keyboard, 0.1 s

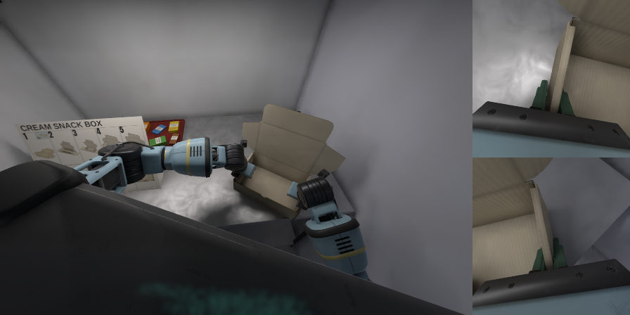R 253 571 277, 21 91 37, 87 0 -50, 9. L 36 579 401, 20 91 35, 87 0 -50, 17. Base. Head 18 50. Camera 603, 0 76 65, 100 0 0

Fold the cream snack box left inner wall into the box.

R> x3
